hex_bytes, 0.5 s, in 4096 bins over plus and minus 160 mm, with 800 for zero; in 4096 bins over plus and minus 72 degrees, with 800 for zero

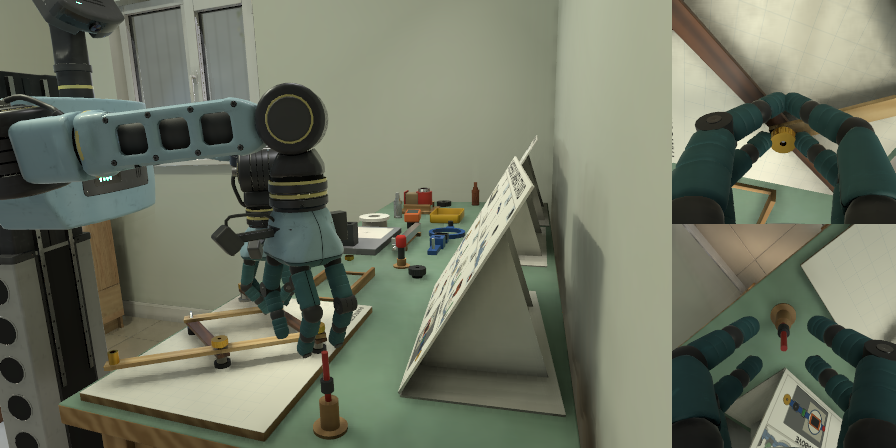R -42 212 485, 0 100 0, -54 0 84, 35, tips 19 -26 131, 19 26 131, -19 26 131, -19 -27 131. L -121 283 766, 1 100 1, -100 0 9, 0, tips 19 6 130, 19 -5 130, -19 -17 131, -19 16 131. Base. Camera 326, -1 20 98, 100 5 0

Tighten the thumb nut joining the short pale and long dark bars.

800800800800800800AF58008008008008008008008008008008008007EF861801804802A5AFFF800800800800800800800800800800800800800800800
